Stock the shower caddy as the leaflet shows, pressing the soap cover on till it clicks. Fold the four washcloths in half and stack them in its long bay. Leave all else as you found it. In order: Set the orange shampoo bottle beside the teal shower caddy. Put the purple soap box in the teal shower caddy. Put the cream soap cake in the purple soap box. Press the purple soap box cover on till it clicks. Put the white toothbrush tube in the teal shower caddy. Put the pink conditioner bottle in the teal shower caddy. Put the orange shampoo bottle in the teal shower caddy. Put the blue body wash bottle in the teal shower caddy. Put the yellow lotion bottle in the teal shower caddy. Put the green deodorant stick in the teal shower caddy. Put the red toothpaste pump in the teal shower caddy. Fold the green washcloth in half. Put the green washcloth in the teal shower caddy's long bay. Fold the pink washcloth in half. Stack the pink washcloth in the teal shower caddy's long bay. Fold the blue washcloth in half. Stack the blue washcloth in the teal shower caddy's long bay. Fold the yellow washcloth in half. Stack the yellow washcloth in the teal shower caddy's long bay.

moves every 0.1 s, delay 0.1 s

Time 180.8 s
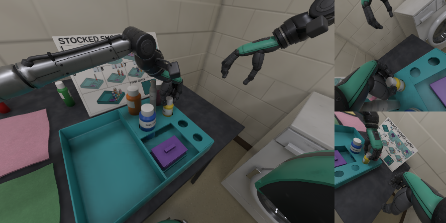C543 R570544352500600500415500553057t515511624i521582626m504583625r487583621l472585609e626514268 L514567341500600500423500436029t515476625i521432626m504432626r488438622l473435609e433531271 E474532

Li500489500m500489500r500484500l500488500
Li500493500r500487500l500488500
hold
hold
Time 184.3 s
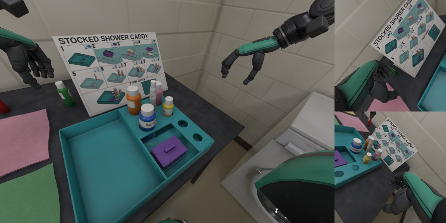C543 R570544352500600500415500553057t515511624i521582626m504583625r487583621l472585609e626514268 L418549333501600500527500404048t515485625i521422626m504421626r488421622l473420609e393523233 E474532

L468515533501486501500e512500523
L478514538501489501500
L488513542501492501500
L496516540501494500500
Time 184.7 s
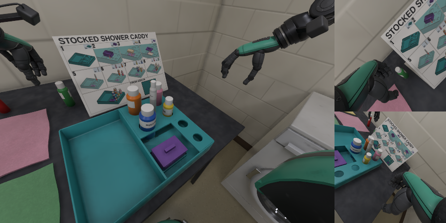C543 R570544352500600500415500553057t515511624i521582626m504583625r487583621l472585609e626514268 L405555347500600500544499410048t515485625i521422626m504421626r488421622l473420609e400523245 E474532

L500519534501495501500
L502523521501496501500
L503525509
L502524502
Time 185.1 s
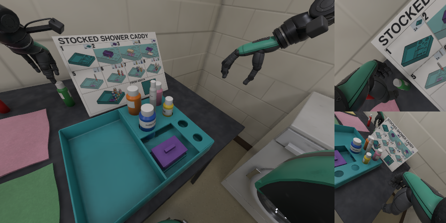C543 R570544352500600500415500553057t515511624i521582626m504583625r487583621l472585609e626514268 L405564359500600500550500414048t515485625i521422626m504421626r488421622l473420609e406527253 E474532

L501519500
L501511500
hold
hold
